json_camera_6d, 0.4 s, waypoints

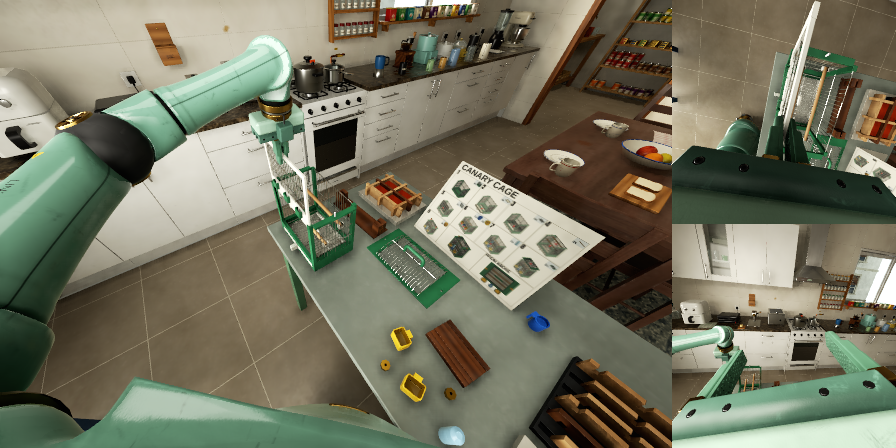R 261 -272 165, -44 -60 67, 84 -54 7, 110. L -140 -172 581, -10 57 82, 82 -41 39, 5. Base. Head 10 47. Camera 696, 0 -69 -73
{"right": {"position": [0.261, -0.272, 0.165], "rotation": [-0.316, -0.590, -0.743, 0.841, -0.536, 0.069], "gripper": 0.110}, "left": {"position": [-0.140, -0.172, 0.581], "rotation": [-0.557, -0.713, 0.427, 0.825, -0.412, 0.387], "gripper": 0.005}, "base": [0.000, 0.000, 0.000], "head": [0.176, 0.815]}

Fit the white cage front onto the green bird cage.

{"right": {"position": [0.261, -0.272, 0.165], "rotation": [-0.315, -0.591, -0.742, 0.841, -0.536, 0.069], "gripper": 0.110}, "left": {"position": [-0.143, -0.102, 0.665], "rotation": [-0.558, -0.693, 0.457, 0.826, -0.410, 0.387], "gripper": 0.000}, "base": [0.000, 0.000, 0.000], "head": [0.176, 0.815]}
